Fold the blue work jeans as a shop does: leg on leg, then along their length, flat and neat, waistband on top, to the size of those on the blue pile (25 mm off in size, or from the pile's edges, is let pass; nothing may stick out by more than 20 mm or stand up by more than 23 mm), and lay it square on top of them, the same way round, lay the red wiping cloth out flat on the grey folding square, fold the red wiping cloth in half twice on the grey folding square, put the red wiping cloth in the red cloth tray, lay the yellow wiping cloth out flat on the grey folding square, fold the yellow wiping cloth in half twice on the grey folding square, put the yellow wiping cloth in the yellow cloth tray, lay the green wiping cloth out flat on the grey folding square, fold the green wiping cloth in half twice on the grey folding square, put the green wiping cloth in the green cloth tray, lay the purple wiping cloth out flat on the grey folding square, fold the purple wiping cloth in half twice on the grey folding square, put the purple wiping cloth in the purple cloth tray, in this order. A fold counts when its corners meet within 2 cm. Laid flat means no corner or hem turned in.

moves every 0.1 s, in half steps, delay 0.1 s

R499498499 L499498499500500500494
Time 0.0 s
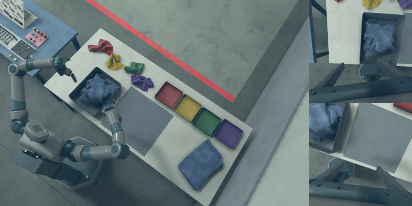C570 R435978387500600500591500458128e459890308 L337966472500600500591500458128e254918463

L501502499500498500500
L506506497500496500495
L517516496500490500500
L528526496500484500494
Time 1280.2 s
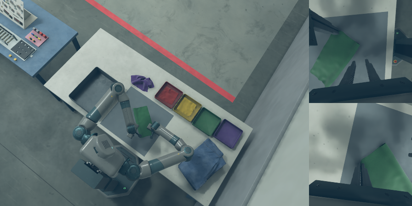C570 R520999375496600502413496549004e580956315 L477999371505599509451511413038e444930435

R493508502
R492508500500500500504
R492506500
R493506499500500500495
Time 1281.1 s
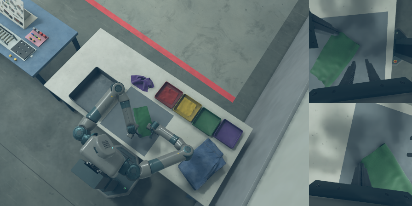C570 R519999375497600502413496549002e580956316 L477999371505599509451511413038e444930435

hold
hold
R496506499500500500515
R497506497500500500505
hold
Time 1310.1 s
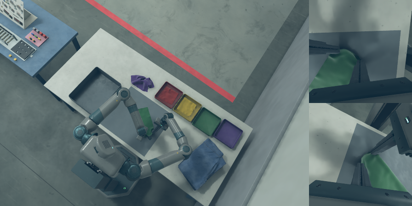C570 R520999375454584470417472549002e578963319 L497999366505600505453507412002e454939427

R495486506521516495500 L495470506504496487500
R495484506522516496500 L495470506504496487500
R495482506521516495500 L495470506504496487500
R495480506513516495500 L495472506501492487500
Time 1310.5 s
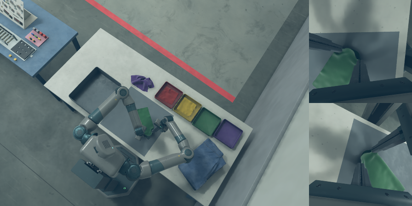C570 R519999376455588483421469553002e581960312 L497999367512599507456512411002e453935429

R495480506502516491500 L493472507499490489500
R495478509494518492500 L492472512497486489500
R495474512491518489500 L492472515495484490500
R495472514490518491500 L492470515494480489500
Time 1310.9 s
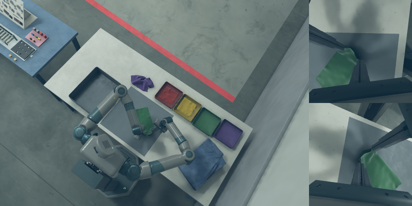C570 R519999378457590489424471559002e582958309 L496999368518598508462514409002e449933431

R494468516490518491500 L492468517492478488500
R492470517488518489500 L492468517492478488500
R490470520488520489500e489472539 L490470520492478488500
R490474520488520489500 L490474520492478488500
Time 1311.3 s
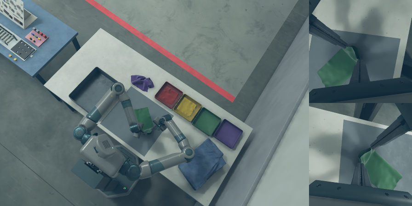C570 R518999380461591488429479568002e581954312 L495999371523597506473512404002e444933435

R490476520488520489500 L490474520492478488500
R491478522488522489500 L490478520491476489500
R490478523487524491500 L490478523488474492500
R490480526485528489500 L487480526487470494500
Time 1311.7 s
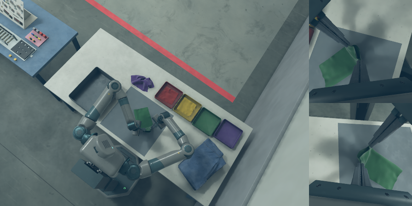C570 R517999384465593486437487576002e580950318 L494999374528596505486509401002e437933440

R489480527484530488500 L486480530484468494500
R489480527483532489500 L487480532484468494500
R491482527483532489500 L487482532484468494500
R490484526485530489500 L489482530486470495500
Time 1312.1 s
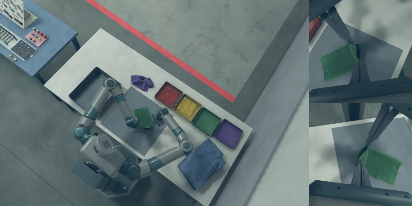C570 R516999388467593483449498586002e577947324 L493999379531595502503501400002e428934444

R493486523487526491500e483480539 L491486524486472495500e451504521
R491488516490520493500 L492488520490478496500
R495490512491516495500 L495492514493484496500
hold
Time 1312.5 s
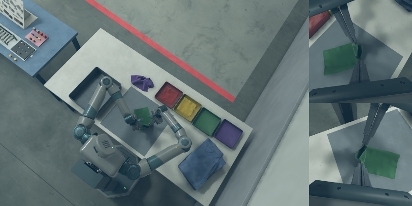C570 R515999391469593481462506592002e575944330 L491999383533594500517494402002e421935448

R497496503
L497498500
hold
R499498499
hold
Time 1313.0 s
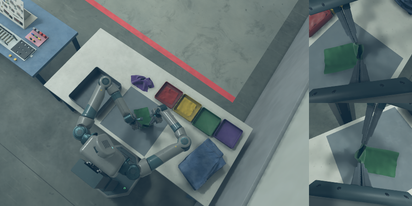C570 R515999392469593480464508593002e574943331 L491999384534594500520493402002e419935448

B501501500
B506507500
B515519500
B524531500
B530537500
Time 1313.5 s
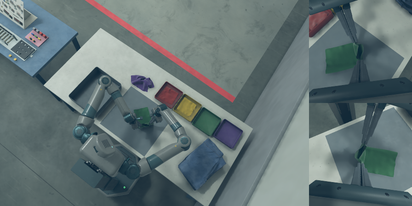C570 R514999395469593481464507593002e573943335 L491999387534594501520494402002e417935453

B529536500
B523529500
L502496489500500500500 B512515500
hold
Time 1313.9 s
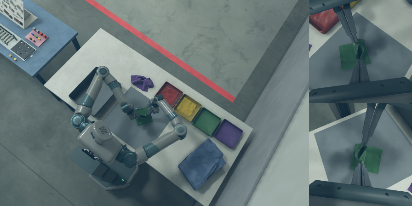C570 R508999415470593479464509593002e567943353 L484999407534594499520492402002e412935470

hold
hold
hold
hold
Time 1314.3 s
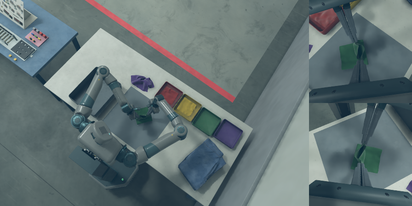C570 R509999414469593481465507593002e568943353 L485999405534594500519493402002e412935471

hold
hold
hold
hold
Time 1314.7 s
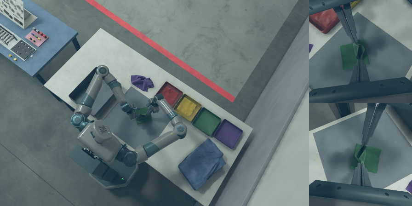C570 R508999415469593480464508593002e567943354 L485999407534594499520492402002e412935471

L499498499
hold
hold
hold
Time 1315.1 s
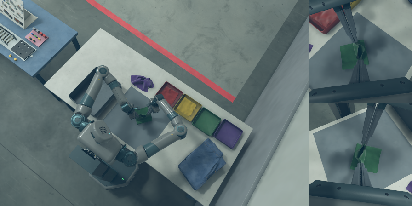C570 R508999415469593480464508593002e567943354 L485999407534594499520492402002e412935471

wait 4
R497498500499502499500 L497500500497496500500
R497500500497506497500 L496500502494494500500
R496502502491512495500 L493502507490486499500
R496504504487520491500 L491504510487480499500
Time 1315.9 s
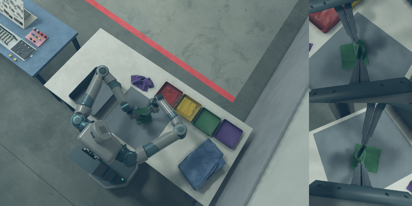C570 R508999415470593480466509594002e567943354 L485999407534594499522491403002e411936472

R493506507484526488500 L488508513482474499500
R493508510481532485500 L487510515477468498500
R492508512477536484500 L485512519473464500500
R492510512475538483500 L484512521472460498500
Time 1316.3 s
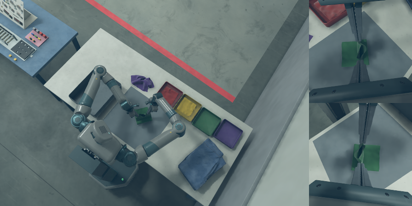C570 R508999416472593476480519596002e565943358 L483999409535594494535481408002e405939474

R491510513474540481500 L484512523469458499500
R491510513474540481500e463496553 L484512523469458499500
R492512515474540481500 L486512525469458499500e425536510
R494514516475538483500 L486514525472460498500
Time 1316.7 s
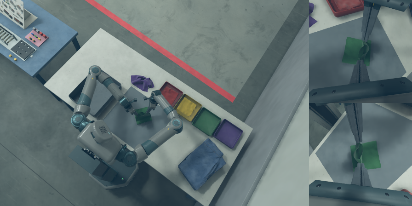C570 R507999419475591468503534594002e560943365 L481999413537592487554467422002e395946476

R494512516479534484500 L487512523474464498500
R494514513481532485500 L487514520476468500500
R494514513484528485500 L488516519479472500500
R494514513487524485500 L488516519482476502500
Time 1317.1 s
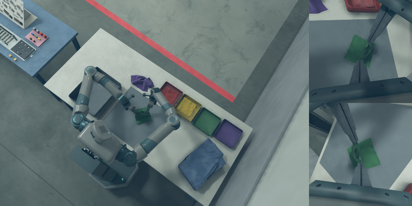C570 R506999421475589462523544587002e555943372 L479999417540590481567457440002e384951477

R495514514488522486500 L490520520483478504500
R494516516491520486500 L490520520485480505500
R495518517491520486500 L490522520485480505500
R494518516492518488500 L491520519487482505500
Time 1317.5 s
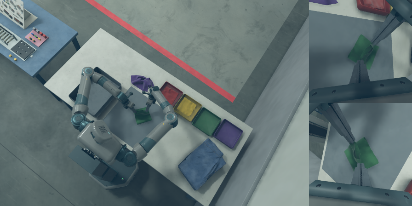C570 R505999424477588459537547580002e551944376 L478999420541588478575453452002e378955477

R495518514494514489500 L492518517489486503500
R496516513494510492500 L494518516492488503500
R498518511495508493500 L494518516493492502500
R499518510 L494520513493494502500
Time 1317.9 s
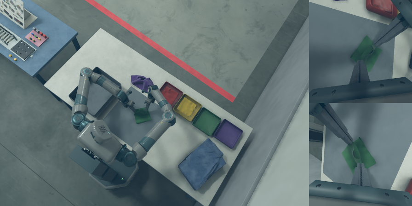C570 R504999426478587457545548575002e547946380 L477999424541588476579452461002e374957477

R499518510497504497500 L492520512
R499516510497502497500 L493518510
R499512507 L493514507497498500500
R500508506 L496510504
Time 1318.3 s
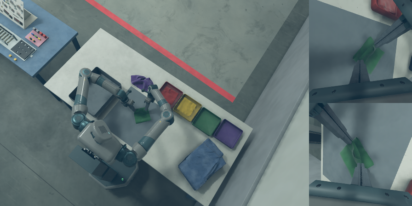C570 R503999428478587455547549573002e544949382 L476999426542587474580451464002e372959476

R500504503500500497500
hold
hold
L497498497
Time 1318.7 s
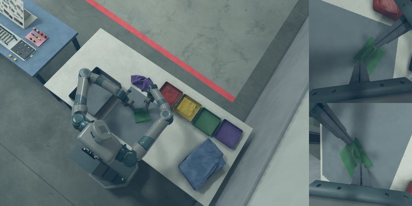C570 R503999429479587455548549572002e542950384 L476999427542587474580451465002e371960476

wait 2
R501500499 L499500499
R501502499 L499502499e507494501
R501504499 L497506500
R503504500 L497508500
R503506500 L497508500
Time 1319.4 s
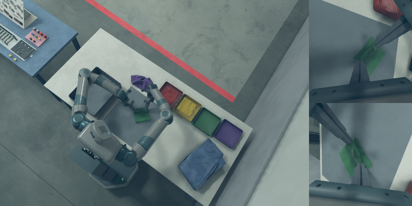C570 R503999429479587455548549572002e542950384 L476999427542587474580451465002e371960476

R501506499 L497508500
R501506499e490502508 L499508499499500501500
R503506497499500499500 L498508496
R503504497 L498506496
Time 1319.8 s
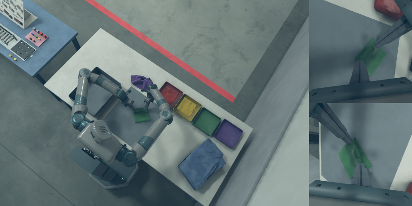C570 R503999430479587455548549572002e541951384 L476999427542587474580451465002e371960476

R503504497 L498504496497500500500
R503502497499500499500
hold
hold
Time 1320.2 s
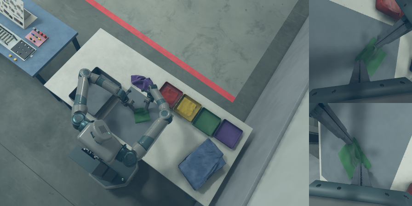C570 R503999430479586454548550572002e540951385 L476999427542586472580450466002e371961476

L498498496
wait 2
R501498499
R501498501501498501500
R503498503504496504500
R503498506505494507500
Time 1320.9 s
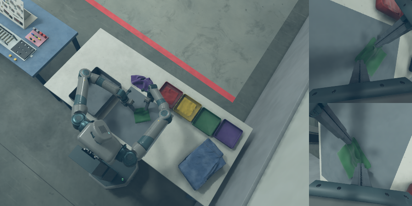C570 R503999430479586454548550572002e540951385 L476999427542586472580450467002e371961476

R505498507505494507500
R503498508505494507500
R502498507505494507500
R503498506
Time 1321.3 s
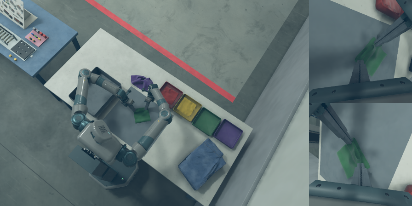C570 R503999431476586455544551574002e540952385 L476999427543586472580450467002e371961476

R503498503503496503500
hold
hold
hold
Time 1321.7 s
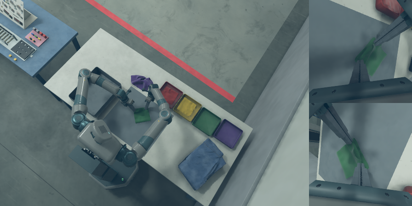C570 R503999432475586456541551576002e540953385 L476999427543586472580450467002e371961476

R504498498503500497514 L497500497503502503505
R503498500506500497507 L497500497504504501506
R501498501507500495500 L497500500508506500500
R500498503510500495503 L497498500511506499504
R500498503513500495500 L496498502511506499500
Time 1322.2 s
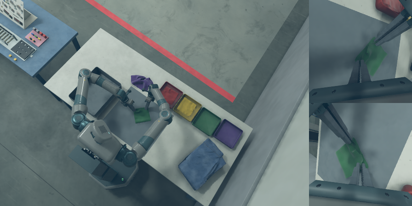C570 R503999432477587457542549577008e541952384 L475999427542587473579451465006e371961476

R502498504514500494500 L496498502511506499500
R503500503515500492500 L496500502510506501500
R501500501517500491503 L496500502509504505504
R501502501521500489500 L494500503507502507500
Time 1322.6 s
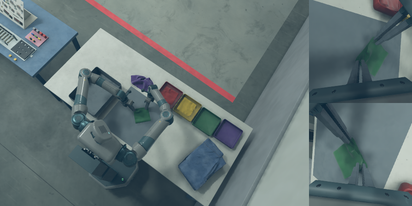C570 R504999433480591463544542580012e543950383 L475999428541588477578453459009e371960476

R501500501524500489500e521472486 L493498502505500507500
R503500503524500489500 L492498503505500507500
R501500501524500489503 L492498500505500507500
R503498503522500488500 L490496502505500507500
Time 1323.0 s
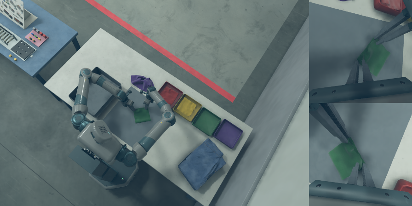C570 R504999434486595474546530584015e547946380 L474999429538590479579457457013e373959476

R503500503522500488500 L492496500505500507505
R503500506522500488500 L492494503503500508500
R503502506521500489500 L492492503503500508500e514480502
R503500506519500491500 L489490503503500508500
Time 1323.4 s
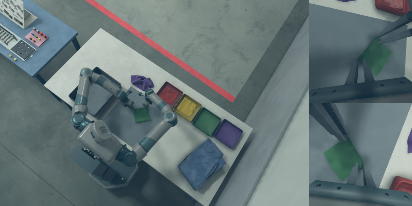C570 R504999435492599485547517586018e549942378 L472999429535592481581461456018e374958477

R503500503518500492500 L486486503505500507500
R503500500514500494500 L482484505505500507500
R501500499511500494500 L478478507506500508505
L472470507505500510500
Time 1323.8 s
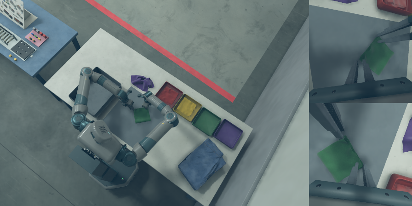C570 R505999436497600495548506588018e551939376 L470999430531594483582465455018e375955477

R499498499506500497500 L464460507505500510500
R499498499504500498500 L461454507505500510500
R499498499504500498500 L461454505505500510500
L466460504
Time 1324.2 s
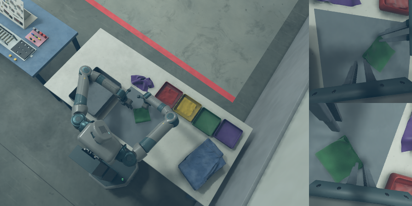C570 R505999436499600498548502588018e551938376 L465999432527595486584470455023e373950477

L473468503505500507500
L483478501503500506504
hold
hold
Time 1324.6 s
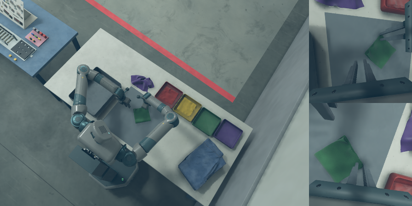C570 R505999436500600499548501588018e551938376 L461999433523597488585474454025e371946478

L499498499500500500497
hold
hold
hold
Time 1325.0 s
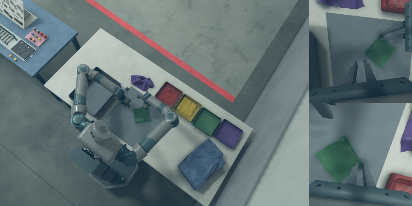C570 R505999436500600499548501588018e551938376 L460999433522597488585474454024e371945478

hold
hold
hold
R503498497 L503498497
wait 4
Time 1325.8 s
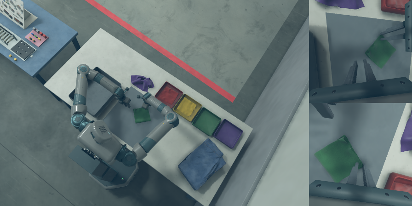C570 R505999436500600499548501588018e551938375 L461999433523597488585474454024e371945478

R503496500501500499503
R503496503501500499506
R505494507
R505492510500500500505
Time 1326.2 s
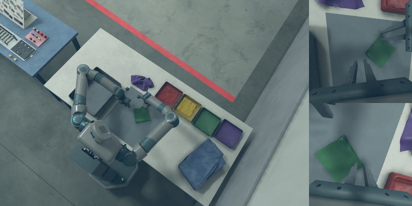C570 R506999436500600500548500588024e551938375 L461999433523597488585474454024e371945478

R505488507
R503482503500500500506
R500472500
R500464500501500501506
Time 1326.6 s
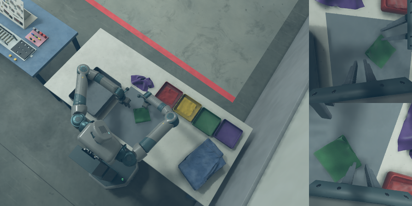C570 R506999438500600499548501588035e551937376 L461999433523597488585474454024e371945478

R501460499
R501462499500500500505
R501468496
R498476496
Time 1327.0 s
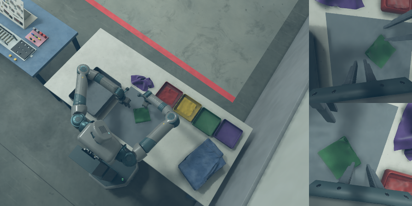C570 R506999438500600500548500588046e552934375 L461999433523597488585474454024e371945478

R498484496
hold
hold
hold
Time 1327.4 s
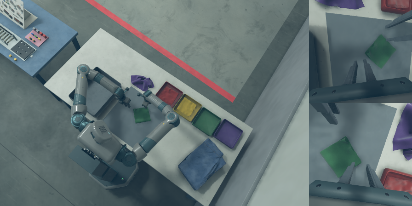C570 R506999437500600500548500588046e552933374 L461999433523597488585474454024e371945478

hold
R500502497500502500500e497500503
R498508493499506501500
R497516492497510503500
R495524487496512504500
R495530487494514503500
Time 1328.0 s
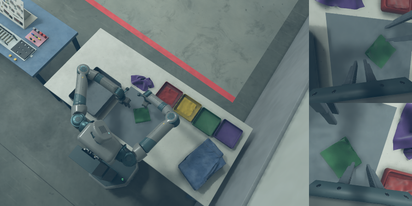C570 R506999437499600499550501587046e552933374 L461999433523597488585474454024e371945478

R495532487496514502500
R495530490
R497526492499506501500
R498522496
